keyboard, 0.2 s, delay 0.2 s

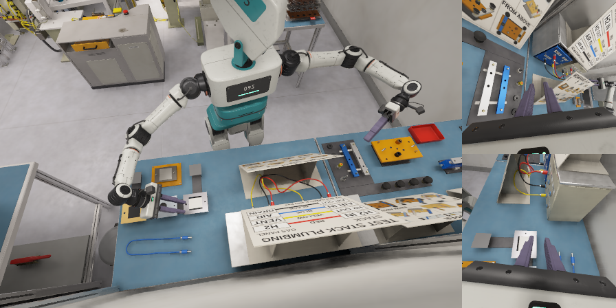R -220 891 212, 65 76 2, 2 0 -100, 28. L 629 835 514, -54 61 -58, -59 -77 -25, 24. Base. Camera 1060, -1 89 46, 100 1 0

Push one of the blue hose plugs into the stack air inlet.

R> a4 f10 s16 j7
